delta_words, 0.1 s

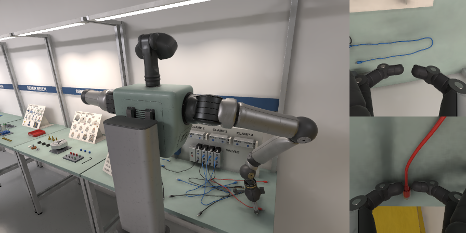R 395 793 805, 26 96 -3, 27 -4 96, 11, tips 0 -15 128, 23 103 129, 0 13 130, -23 103 129. L -343 590 1381, 5 100 4, -67 0 75, 11, tips 0 15 129, 23 -101 130, 0 -14 131, -23 -101 130. Base. Camera 793, -2 31 95, 100 5 0

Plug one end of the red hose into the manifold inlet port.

R down 3 away 1 tipaway 0 open 1t500499501i500500500m500499500r500500500 L right 0 open 1t500501500i500498499m500500500r500498499 B500500500
